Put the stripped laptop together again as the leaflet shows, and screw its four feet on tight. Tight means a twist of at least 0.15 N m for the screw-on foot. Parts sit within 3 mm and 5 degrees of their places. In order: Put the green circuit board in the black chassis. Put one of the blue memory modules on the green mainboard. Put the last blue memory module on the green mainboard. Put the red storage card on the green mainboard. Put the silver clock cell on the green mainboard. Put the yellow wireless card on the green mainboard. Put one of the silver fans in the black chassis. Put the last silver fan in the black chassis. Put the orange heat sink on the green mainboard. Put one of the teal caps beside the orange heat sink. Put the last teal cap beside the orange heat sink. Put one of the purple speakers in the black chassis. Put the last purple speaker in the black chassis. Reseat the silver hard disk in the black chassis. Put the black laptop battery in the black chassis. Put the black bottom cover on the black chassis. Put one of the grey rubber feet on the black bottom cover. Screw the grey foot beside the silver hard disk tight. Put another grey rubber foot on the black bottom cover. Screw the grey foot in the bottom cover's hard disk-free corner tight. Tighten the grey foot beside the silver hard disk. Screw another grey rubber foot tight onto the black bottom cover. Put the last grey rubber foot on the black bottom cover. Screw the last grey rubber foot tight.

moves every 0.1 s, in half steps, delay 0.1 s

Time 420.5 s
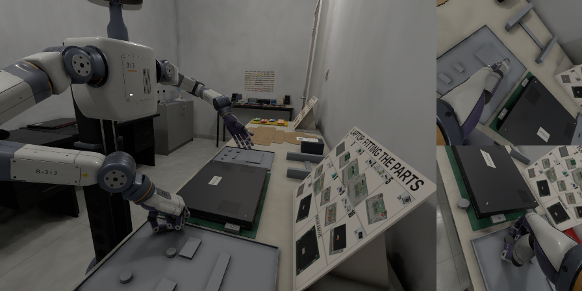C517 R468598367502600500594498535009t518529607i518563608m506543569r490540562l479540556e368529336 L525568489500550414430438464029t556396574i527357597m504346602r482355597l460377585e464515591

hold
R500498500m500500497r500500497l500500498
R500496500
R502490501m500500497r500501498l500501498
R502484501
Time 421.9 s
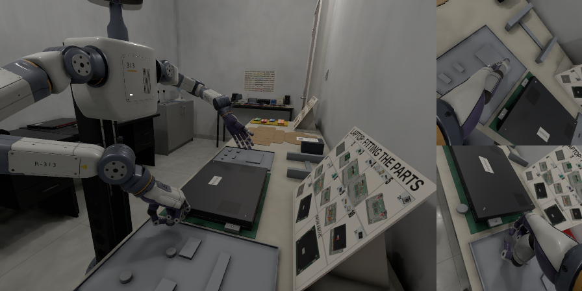C517 R468593367502600501594498535009t518530607i518563608m506545562r490542556l478541551e369527334 L525568489500550414430438464029t556396574i527357597m504346602r482355597l460377585e464515591

R511454543500496500500
R518458560500494500500
R522472573500492500500
R522488582500492500500
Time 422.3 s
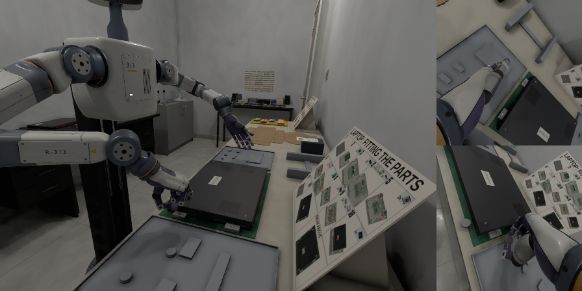C517 R471585377502600500592498538009t518530607i518563608m506545562r490542556l478541551e373533336 L525568489500550414430438464029t556396574i527357597m504346602r482355597l460377585e464515591

R523498590500492500500
R522502592500492500500
R522500592500490500500
R524496589500490500500
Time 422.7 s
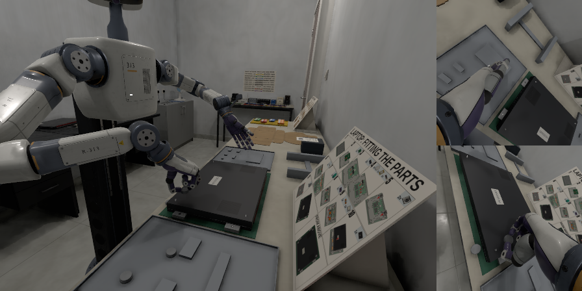C517 R475584396502600500590498544009t518530607i518563608m506545562r490542556l478541551e385547344 L525568489500550414430438464029t556396574i527357597m504346602r482355597l460377585e464515591

R524496589500490500500
R524498589500492500500
R524502586500492500500t499502498i501495498m500500501r500501500
R524502586500490500500t499501499i501496499m500499503r500500502l501500501
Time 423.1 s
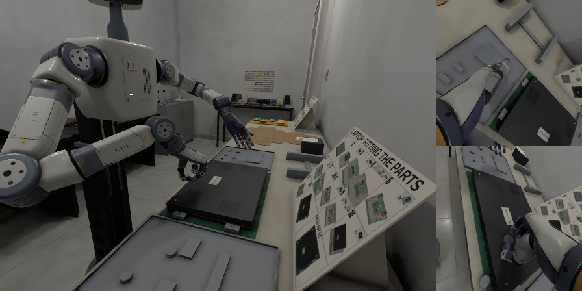C517 R481584415502600500587498549009t518530607i518563608m506545562r490542556l478541551e398558354 L525568489500551414430438464029t556396574i527357597m504346602r482355597l460377585e464515591

R526502590501490498500m500499504r500500503l501499502
R527500591501492498500r500499503
R527500591500492500500t499501499m500500502l500499502
R527500591500490500500
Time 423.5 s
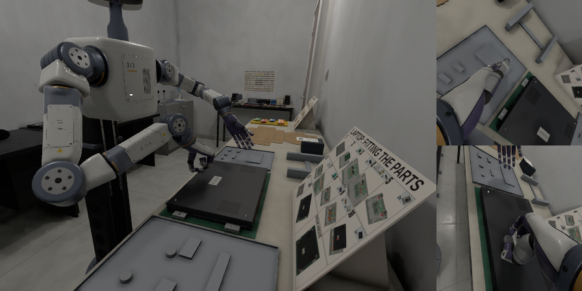C517 R486584434502600501583498555009t518529607i518563609m506544566r490542559l479540553e412565367 L525568489500551414430438464029t556396574i527357597m504346602r482355597l460377585e464515591

R525500592500490500500
R523496593501492498500
R523496590501492498500
R524498586500492500500
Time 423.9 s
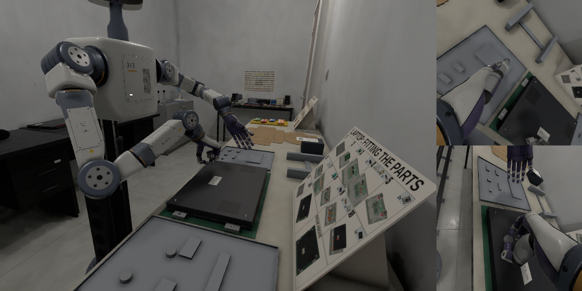C517 R491584454502600501579498561009t517529607i518562609m506544567r490541560l478540554e424567382 L525568489500550414430438464029t556396574i527357597m504346602r482355597l460377585e464515591

R520508575500492500500
R517518564501494498500
R512522547t499502499i500495498
R507518532
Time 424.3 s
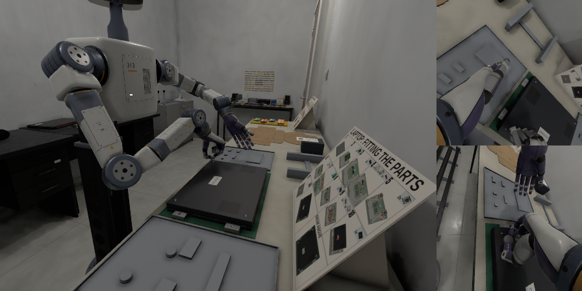C517 R495586469502600501576498565009t517529607i518562609m506544567r490541560l478540554e430568392 L525568489500550414430438464029t556396574i527357597m504346602r482355597l460377585e464515591

R504510517m500500499r500501499l500501499
Rt500501499i501496498
Rm500500501r500500501l501500500
hold
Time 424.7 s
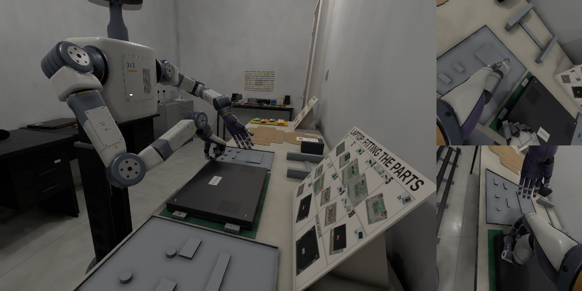C517 R496588473502600501576498565009t517529607i518562609m506544566r490542559l478541553e430568394 L525568489500550414430438464029t556396574i527357597m504346602r482355597l460377585e464515591

hold
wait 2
R501502498
R501504498
R503506500
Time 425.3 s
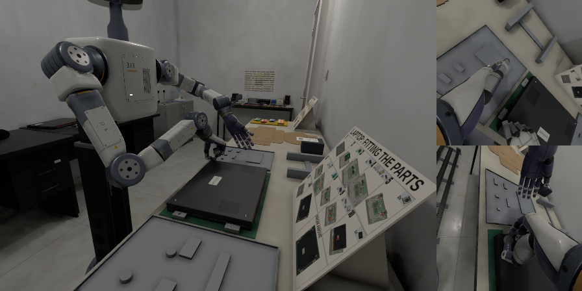C517 R496588472502600501576497565009t517529607i518562608m506544568r490542560l479540554e430568394 L525568489500550414430438464029t556396574i527357597m504346602r482355597l460377585e464514591

R503506500
R502504501
R500504500
R500504500
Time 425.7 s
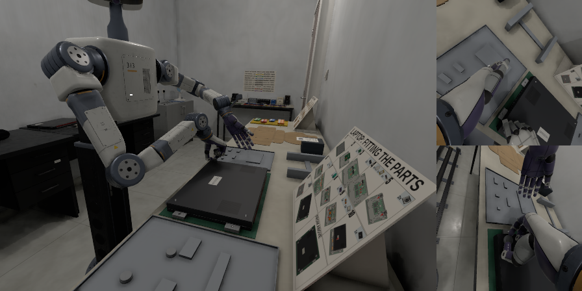C517 R496589472502600501576497565009t517529607i518562608m506544568r490542560l479540554e430568394 L525568489500550414430438464029t556396574i527357597m504346602r482355597l460377585e464514591

R501504498
R501506498
R500500500
Rt499502499
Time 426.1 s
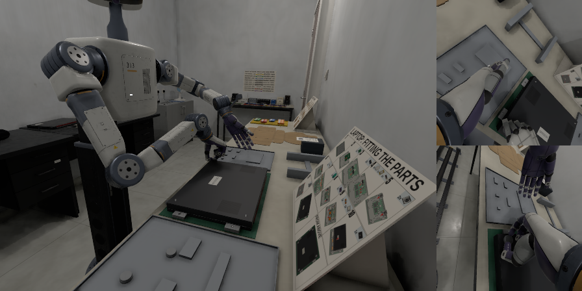C517 R496589472502600501576497565009t518529607i518562608m506544568r490542560l479540554e429568394 L524568489500550414430438464029t556396574i527357597m504346602r482355597l460377585e464514591

Rr500500499
Rm500500499
hold
hold
Rt499501498
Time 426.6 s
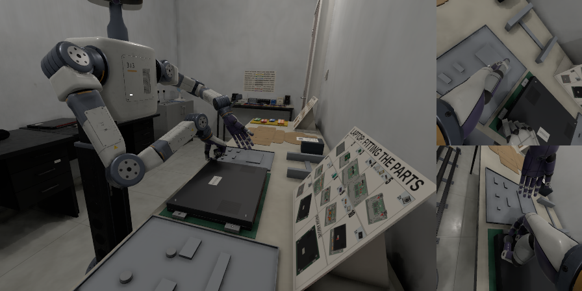C517 R496589472502600501576497565009t517529607i518562608m506544567r490542560l479540554e430568394 L525568489500550414430438464029t556396574i527357597m504346602r482355597l460377585e464515591

hold
R498502499m500500501
Rr500500501l500500501
R497502500
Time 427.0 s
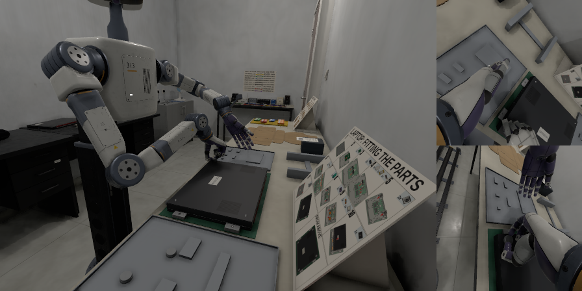C517 R496590472502600501576497565009t517529606i518562608m506544567r490542560l479540554e429568394 L525568489500550414430438464029t556396574i527357597m504346602r482355597l460377585e464515591

hold
hold
R500502500
hold
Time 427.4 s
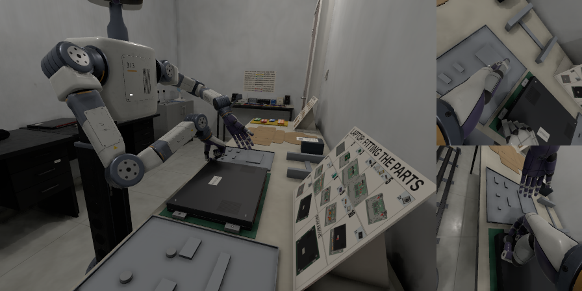C517 R496590472502600501576497565009t517529606i518562608m506544568r490542561l479540555e429569394 L525568489500550414430438464029t556396574i527357597m504346602r482355597l460377585e464515591

hold
R500502500
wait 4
R500504500t500502499i501495497m500500499r500500499l500500499
Rt500503499r500500498
R500502500i501494497m500500498l500501498
Rt500503499m500500497r500501498
Rr500501498l500501498
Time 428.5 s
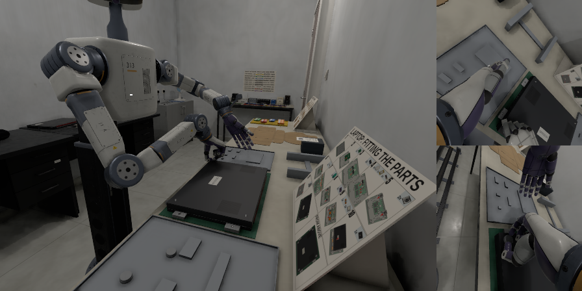C517 R496590472502600501576497565009t517530606i518563608m506544566r490542559l479541553e429569393 L525568489500550414430438464029t556396574i527357597m504346602r482355597l460377585e464515591

Rm500501498r500501498
Rm500501498r499501498
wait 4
Rt500504499i500497499m500500501r500500501l500500501
Rt500499500i500504500m500500502r500499502
Rt500497500i501505500m500500503r500499502l500499502
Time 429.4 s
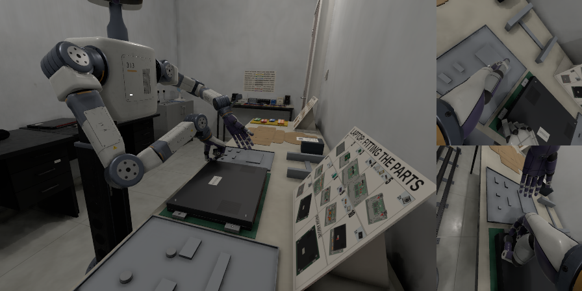C517 R496590472502600501576497565009t517530606i518563608m506545564r490543558l478542552e429569393 L524568489500550414430438464029t556396574i527357597m504346602r482355597l460377585e464515591

Rt496498500i505504500r500500502l501499502
Rt491500500i509500500m500500502r500500502
Rt488502500i511496500m500500502l501500502
Rt490503500i507495500r500500501
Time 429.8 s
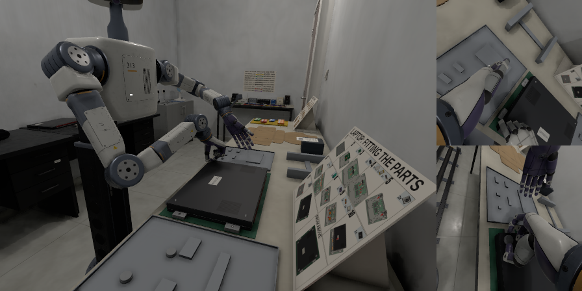C517 R496590472502600501576497565012t508529606i527566608m506545567r490542560l479541554e429569394 L525568489500550414430438464029t556396574i527357597m504346602r482355597l460377585e464515591

Rt496505500i502494500m500500502r500500501
Rt502507499i498493498l500500501
Rt506508499i496492498r500500501
Rt506505499
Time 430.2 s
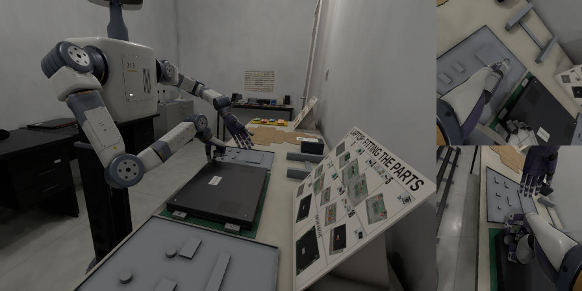C517 R496590472502600501576497565003t505534606i529558608m506545568r490542561l478541556e429569393 L525568489500550414430438464029t556396574i527357597m504346602r482355597l460377585e464514591

Rt506505499i496496499
Rt507504498i496497498
Rt507504497i495497497m500500501
Rt509504497i495497497l500500501
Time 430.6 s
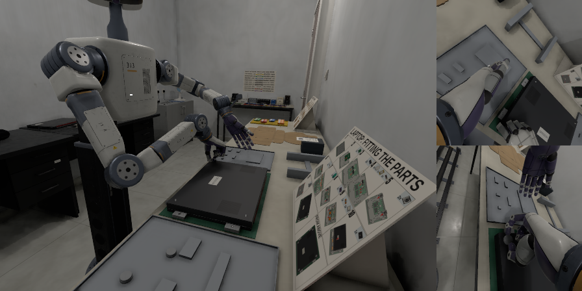C517 R496590472502600501576497565005t507533607i526560609m506545569r490542562l478541556e429569393 L525568489500550414430438464029t556396574i527357597m504346602r482355597l460377585e464514591

Rt509504497i495496497r500500501
Rt509504497i495495497
Rt508504497i496494497
hold
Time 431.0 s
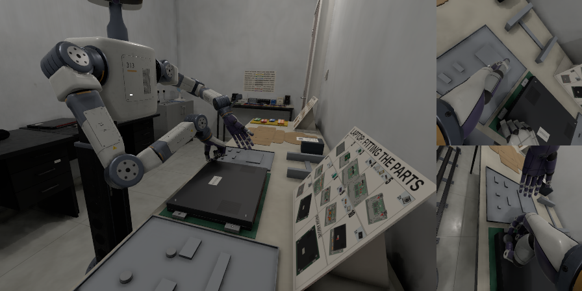C517 R496590472502600501576497565008t515531608i519563609m506545569r490542563l478541557e429569393 L525568489500550414430438464029t556396574i527357597m504346602r482355597l460377585e464515591

Rt503499499i498500500
Rt503498498i499503499
Rt502497499i499505500
Rt499498499i502504499
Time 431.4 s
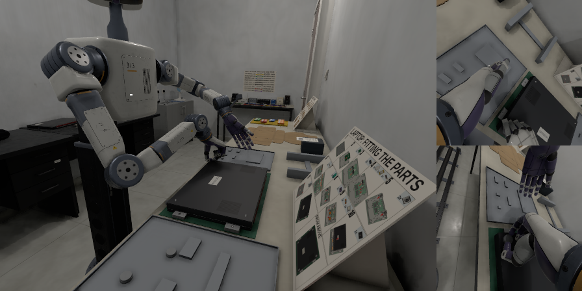C517 R496590472502600501576497565012t519529606i517565608m506545569r490542563l478541557e429569393 L525568489500550414430438464029t556396574i527357597m504346602r482355597l460377585e464515591

Rt492499500i507501500
Rt487501500i511497500
Rt487503500i511495500
Rt493504500i506495500
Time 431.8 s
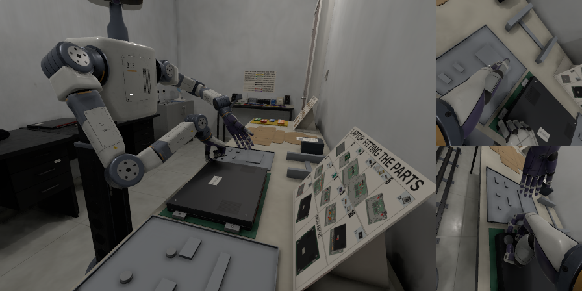C517 R496590472502600501576497565011t506529606i529564608m506545569r490542563l478541557e429569394 L525568489500550414430438464029t556396574i527357597m504346602r482355597l460377585e464515591

Rt500506500i500494499
Rt505508499i496492498
Rt505508499i495492498
Rt506505499i497496499
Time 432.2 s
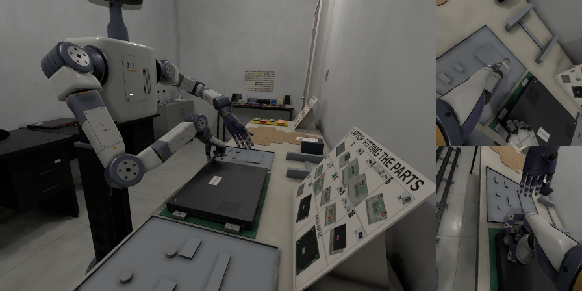C517 R496590472502600501576497565003t506534607i528558608m506545569r490542563l478541557e429569393 L525568489500550414430438464029t556396574i527357597m504346602r482355597l460377585e464514591

Rt506504498i496497498
Rt507504497
Rt508504497i495497497
Rt509504497i495497497
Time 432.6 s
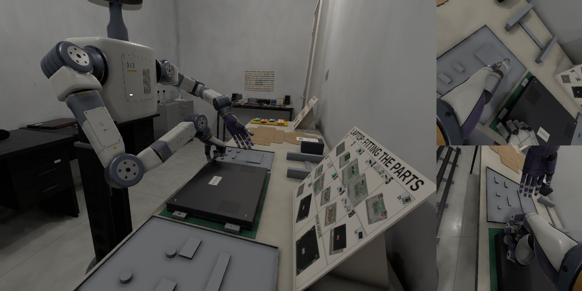C517 R496590472502600501576497565005t509533607i526561609m506545569r490542563l478541557e429569393 L524568489500550414430438464029t556396574i527357597m504346602r482355597l460377585e464514591

Rt509504497i494496497
Rt508504496i495495497
Rt507504496
hold
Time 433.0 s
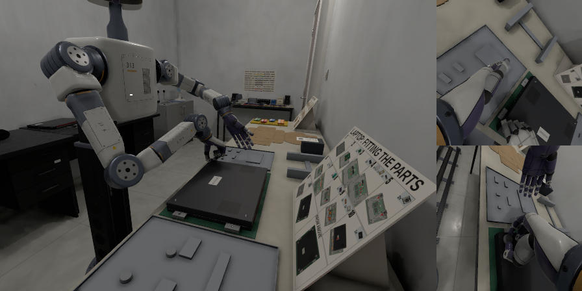C517 R496590472502600501576497565008t516531608i518563609m506545569r490542563l478541557e429569393 L524568489500550414430438464029t556396574i527357597m504346602r482355597l460377585e464515591

Rt503498499i499501500
Rt502497499i499504500
R499502504t500497499i500505500
Rt495499500i505503500
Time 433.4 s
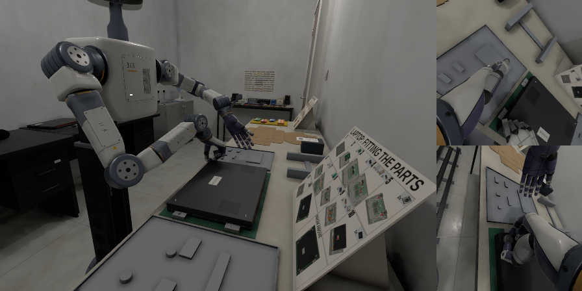C517 R496590472502600501576497565013t518528606i517567609m506545569r490542563l478541557e429569393 L525568489500550414430438464029t556396574i527357597m504346602r482355597l460377585e464515591

Rt489501500i510499500
Rt487503500i512495500
Rt491504500i508494500
Rt497505499i502494499
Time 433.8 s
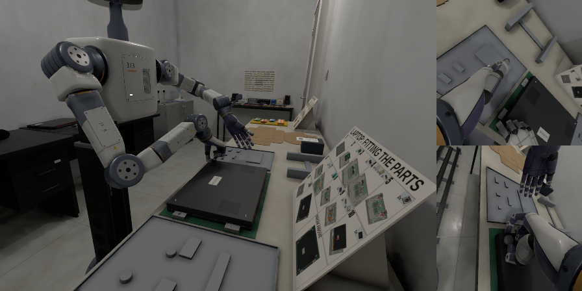C517 R496590472502600501576497565009t505530606i530563609m506545569r490542563l478541557e429569394 L525568489500550414430438464029t556396574i527357597m504346602r482355597l460377585e464514591

Rt503507499i497493498
Rt505508498i495492497
Rt506506499i496495498
Rt506505499
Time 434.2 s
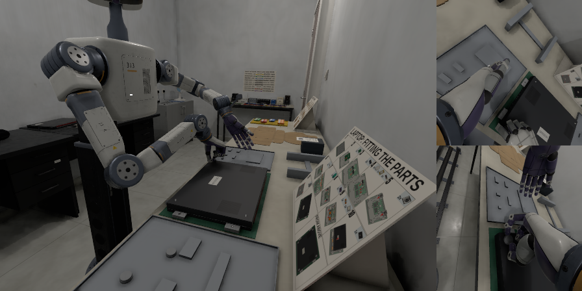C517 R496590472502600501576497565003t506534607i528558608m506545569r490542563l478541557e429569393 L525568489500550414430438464029t556396574i527357597m504346602r482355597l460377585e464514591

Rt507504498i496497498
Rt507504498i495497498
Rt508504497i495497497
Rt509504497i495496497
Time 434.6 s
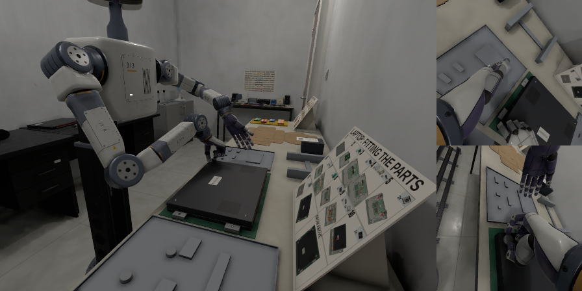C517 R496590472502600501576497565006t510533608i524562609m506545569r490542563l478541557e429569393 L524568489500550414430438464029t556396574i527357597m504346602r482355597l460377585e464514591

Rt508504496i495495497
Rt508504496
Rt507505496
Rt504499499i499500500
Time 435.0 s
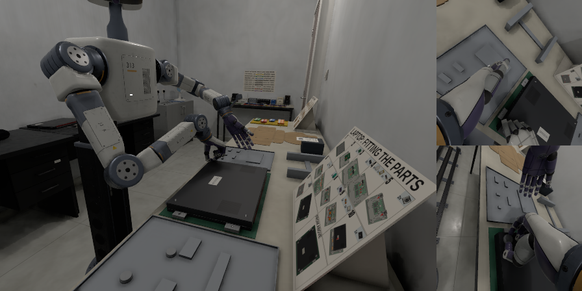C517 R496590472502600501576497565009t517530608i518563609m506545569r490542563l478541557e429569393 L525568489500550414430438464029t556396574i527357597m504346602r482355597l460377585e464515591

Rt502497499i499503500
Rt501497499i499504500
Rt497498499i502503499
Rt491500500i508500500
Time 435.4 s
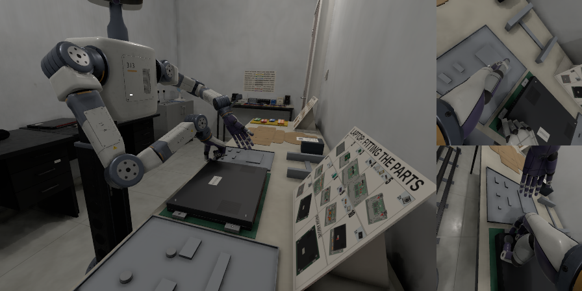C517 R496590472502600501576497565014t518527606i518567608m506545569r490542563l478541557e429569394 L525568489500550414430438464029t556396574i527357597m504346602r482355597l460377585e464515591

Rt487502500i512497500
Rt488503500i510496500
Rt495505499i505495499
Rt501507499i499493499
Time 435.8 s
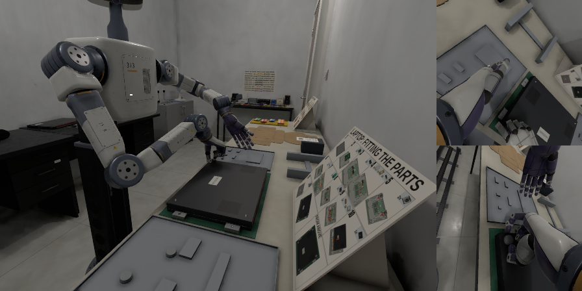C517 R496590472502600501576497565008t504530606i530563608m506545569r490542563l478541557e429569394 L525568489500550414430438464029t556396574i527357597m504346602r482355597l460377585e464514591

Rt505508499i495492498
Rt506506499i495493498
Rt506505499
Rt507504498i497496498
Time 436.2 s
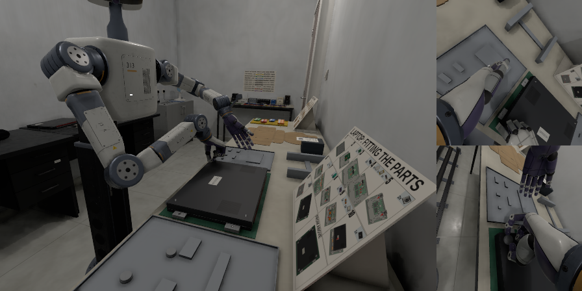C517 R496590472502600501576497565004t506533607i528559608m506545569r490542563l478541557e429569393 L525568489500550414430438464029t556396574i527357597m504346602r482355597l460377585e464514591

Rt507504498i496497498
Rt508504497i495497497
Rt509504497i495496497
R500504503t509504497i495495497
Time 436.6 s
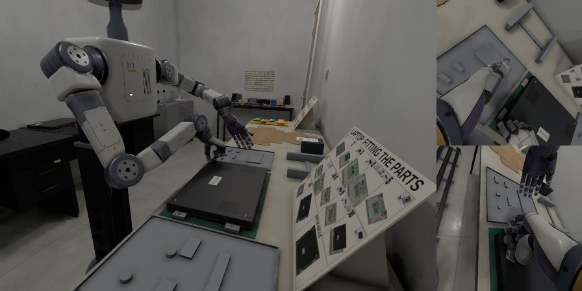C517 R496590472502600501576497565006t510532608i524562609m506545569r490542563l478541557e429569393 L524568489500550414430438464029t556396574i527357597m504346602r482355597l460377585e464514591

Rt509504496i495494497
Rt508505496i497494497
Rt504499498i498499499
Rt502498498i499502499
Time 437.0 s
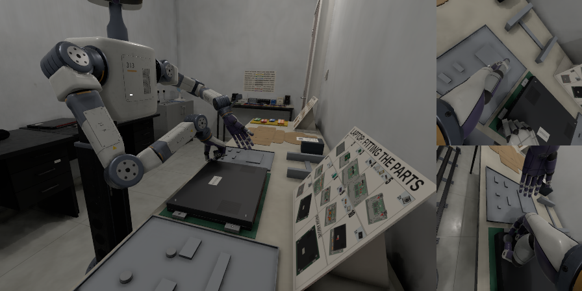C517 R496590472502600501576497565009t517530607i518563609m506545569r490542563l478541557e429569393 L525568489500550414430438464029t556396574i527357597m504346602r482355597l460377585e464515591

Rt501497499i499504500
Rt499498500i501504500
Rt494499500i506501500
Rt489501500i511498500
